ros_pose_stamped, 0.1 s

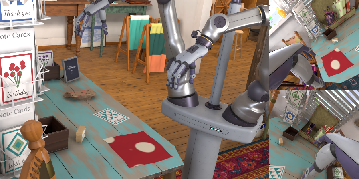R 414 -471 382, 0 0 -100, 89 -46 0, 106, tips 16 -12 136, 28 115 137, 5 116 138, -18 116 134. L 467 -7 300, 0 0 -100, -92 39 0, 90, tips 17 2 137, 27 -104 138, 5 -105 138, -17 -105 134. Camera 1635 441 748, -81 -45 -38, -52 85 11
right_pose: {position: {x: 0.4141, y: -0.4712, z: 0.3817}, orientation: {x: -0.855, y: -0.518, z: 0.000, w: 0.000}}
right_gripper: {position: 0.1056}
right_thumb: {thumb_x: 0.0164, thumb_y: -0.0121, thumb_z: 0.1358}
right_index: {index_x: 0.0284, index_y: 0.1147, index_z: 0.1373}
right_middle: {middle_x: 0.0055, middle_y: 0.1156, middle_z: 0.1378}
right_ring: {ring_x: -0.0176, ring_y: 0.1158, ring_z: 0.1339}
left_pose: {position: {x: 0.4673, y: -0.0070, z: 0.2998}, orientation: {x: 0.551, y: -0.834, z: 0.000, w: 0.001}}
left_gripper: {position: 0.0902}
left_thumb: {thumb_x: 0.0167, thumb_y: 0.0020, thumb_z: 0.1370}
left_index: {index_x: 0.0273, index_y: -0.1041, index_z: 0.1384}
left_middle: {middle_x: 0.0055, middle_y: -0.1053, middle_z: 0.1379}
left_ring: {ring_x: -0.0167, ring_y: -0.1054, ring_z: 0.1338}

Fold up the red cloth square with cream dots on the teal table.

right_pose: {position: {x: 0.4141, y: -0.4713, z: 0.3817}, orientation: {x: -0.855, y: -0.518, z: 0.000, w: 0.000}}
left_pose: {position: {x: 0.4749, y: -0.0187, z: 0.2758}, orientation: {x: 0.608, y: -0.794, z: 0.000, w: 0.001}}
left_gripper: {position: 0.0816}
left_thumb: {thumb_x: 0.0167, thumb_y: -0.0020, thumb_z: 0.1370}
left_index: {index_x: 0.0273, index_y: -0.1031, index_z: 0.1384}
left_middle: {middle_x: 0.0055, middle_y: -0.1043, middle_z: 0.1379}
left_ring: {ring_x: -0.0167, ring_y: -0.1004, ring_z: 0.1338}
